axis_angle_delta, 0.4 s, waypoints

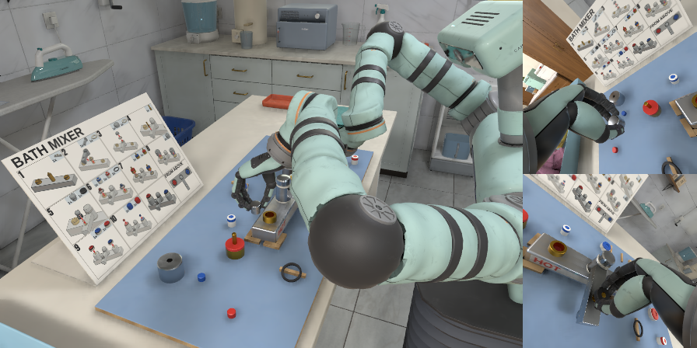R 465 1 114, 1 0 -100, 93 -38 0, 17, tips 13 24 105, 20 54 105, 6 53 105. L 524 212 178, 0 0 -100, -94 -34 0, 13, tips 13 -26 104, 20 -51 105, 5 -53 105. Base. Camera 264 759 587, 36 -79 -50, -92 -40 -3

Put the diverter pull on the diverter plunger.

right position: 0.0 0.0 -1.0; gripper: 0.3; thumb: 0.1 1.0 -0.2; index: -0.1 -0.6 -0.2; middle: 0.0 -0.4 -0.1
left position: 0.0 0.0 0.0; gripper: 0.0; thumb: 0.1 -1.6 -0.5; index: -0.1 0.7 -0.3; middle: 0.0 0.9 -0.4
base: 0.0 0.0 0.0
